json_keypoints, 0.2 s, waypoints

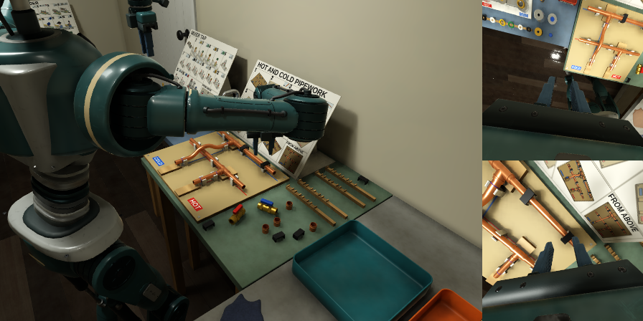R 496 -253 94, 13 8 -99, 59 -81 1, 37. L 444 151 363, 0 0 -100, -40 -92 0, 30. Base. Camera -301 -658 683, 70 43 -58, 53 -85 1
{"right": {"points": [480.1, -262.5, 212.8, 479.3, -229.7, 93.9, 512.8, -275.8, 94.6]}, "left": {"points": [443.5, 150.9, 483.2, 433.7, 127.7, 363.2, 453.8, 173.9, 363.2]}, "base": [0.0, 0.0, 0.000]}

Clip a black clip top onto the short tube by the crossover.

{"right": {"points": [462.2, -297.9, 214.7, 471.6, -263.0, 96.7, 497.6, -313.8, 97.6]}, "left": {"points": [443.6, 150.9, 483.0, 433.7, 127.8, 363.0, 453.8, 173.9, 363.0]}}
